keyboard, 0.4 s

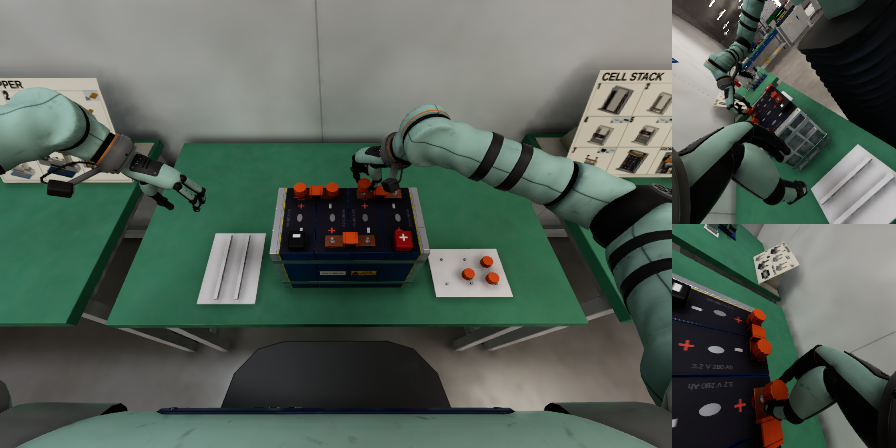R 62 456 399, 0 100 0, -71 0 71, 13, tips 13 21 104, 13 56 105, 5 37 53. L -293 422 314, 0 100 0, -100 0 -1, 38, tips 13 -14 104, 18 -65 105, 3 -65 105. Base. Head 0 54. Camera 704, 0 84 54, 100 0 0

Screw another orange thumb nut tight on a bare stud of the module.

R> d2 f4 s2 x13
